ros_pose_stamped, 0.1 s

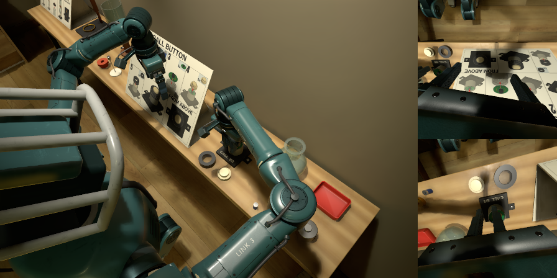R 455 47 99, -1 0 -100, -6 100 0, 20. L 386 309 234, 0 0 -100, 18 98 0, 110. Base. Camera 130 -321 817, 33 49 -81, 76 -64 -8
right_pose: {position: {x: 0.4551, y: 0.0470, z: 0.0987}, orientation: {x: 0.031, y: -1.000, z: 0.001, w: 0.003}}
right_gripper: {position: 0.0198}
left_pose: {position: {x: 0.3862, y: 0.3086, z: 0.2338}, orientation: {x: 0.089, y: 0.996, z: 0.000, w: 0.001}}
left_gripper: {position: 0.1100}
base: {forward: 0.0000, left: 0.0000, turn_left: 0.000}

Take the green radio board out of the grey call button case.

right_pose: {position: {x: 0.4927, y: 0.0647, z: 0.0876}, orientation: {x: 0.031, y: -1.000, z: 0.001, w: 0.001}}
left_pose: {position: {x: 0.3862, y: 0.3087, z: 0.2338}, orientation: {x: 0.088, y: 0.996, z: 0.000, w: 0.001}}
base: {forward: 0.0000, left: 0.0001, turn_left: 0.000}
